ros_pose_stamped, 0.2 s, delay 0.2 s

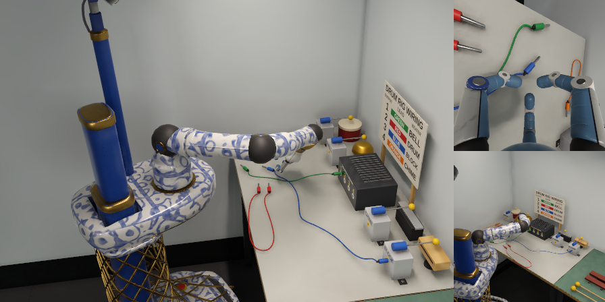R 513 -16 54, -17 62 -77, 74 59 31, 28, tips 0 -22 133, 19 11 132, -19 11 132. Base. Camera -484 -1413 1188, 41 75 -53, 86 -51 -6
pose: {position: {x: 0.5133, y: -0.0161, z: 0.0535}, orientation: {x: -0.364, y: -0.867, z: -0.267, w: 0.211}}
gripper: {position: 0.0277}
thumb: {thumb_x: 0.0000, thumb_y: -0.0218, thumb_z: 0.1330}
index: {index_x: 0.0191, index_y: 0.0107, index_z: 0.1324}
middle: {middle_x: -0.0188, middle_y: 0.0112, middle_z: 0.1323}
base: {forward: 0.0000, left: 0.0000, turn_left: 0.000}

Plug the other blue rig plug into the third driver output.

pose: {position: {x: 0.5132, y: -0.0157, z: 0.0493}, orientation: {x: -0.361, y: -0.869, z: -0.263, w: 0.210}}
gripper: {position: 0.0276}
index: {index_x: 0.0192, index_y: 0.0107, index_z: 0.1323}
middle: {middle_x: -0.0182, middle_y: 0.0116, middle_z: 0.1322}
